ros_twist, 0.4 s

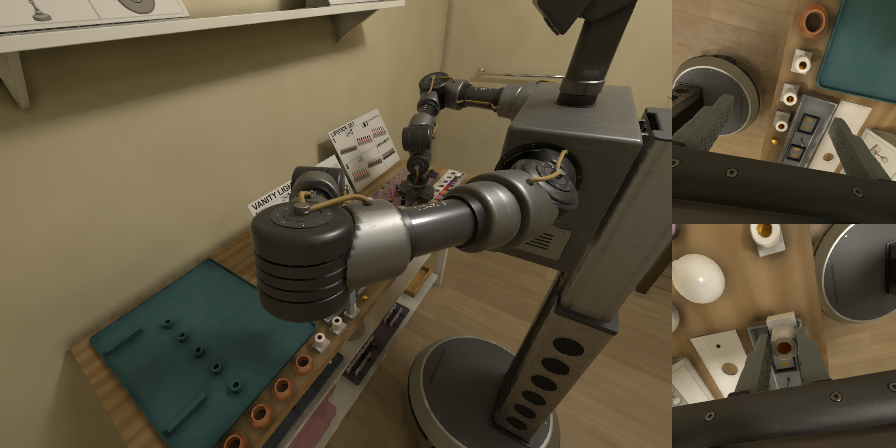R 395 -122 87, 0 0 -100, -100 5 0, 26. L 373 410 181, 0 0 -100, 100 -3 0, 100. Base. Camera 65 755 722, 50 -63 -59, -81 -58 -7

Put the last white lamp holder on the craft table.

right_twist: {linear: {x: -0.013, y: -0.078, z: -0.031}, angular: {x: 0.01, y: 0.00, z: 0.03}}
right_gripper: {position: 0.021}
left_twist: {linear: {x: 0.000, y: 0.000, z: 0.000}, angular: {x: 0.00, y: 0.00, z: 0.00}}
left_gripper: {position: 0.100}
cmd_vel: {linear: {x: 0.000, y: 0.000}, angular: {z: 0.000}}
